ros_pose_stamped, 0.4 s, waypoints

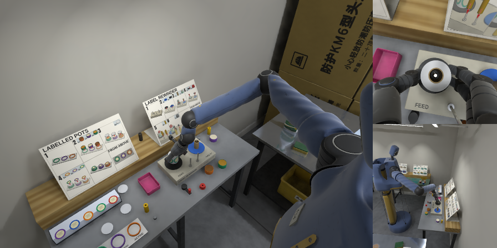R 772 -404 114, 42 -11 -90, -23 -97 1, 51, tips 0 -37 176, 15 36 178, -15 37 178. Base. Camera 279 354 1155, 35 -67 -66, -88 -47 0
pose: {position: {x: 0.7715, y: -0.4039, z: 0.1140}, orientation: {x: 0.969, y: -0.114, z: 0.219, w: 0.029}}
gripper: {position: 0.0511}
thumb: {thumb_x: 0.0000, thumb_y: -0.0370, thumb_z: 0.1763}
index: {index_x: 0.0152, index_y: 0.0356, index_z: 0.1776}
middle: {middle_x: -0.0152, middle_y: 0.0375, middle_z: 0.1781}
base: {forward: 0.0000, left: 0.0000, turn_left: 0.000}

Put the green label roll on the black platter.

pose: {position: {x: 0.7709, y: -0.4042, z: 0.0931}, orientation: {x: 0.968, y: -0.114, z: 0.220, w: 0.028}}
gripper: {position: 0.0363}
thumb: {thumb_x: 0.0000, thumb_y: -0.0202, thumb_z: 0.1718}
index: {index_x: 0.0152, index_y: 0.0236, index_z: 0.1751}
middle: {middle_x: -0.0152, middle_y: 0.0230, middle_z: 0.1754}
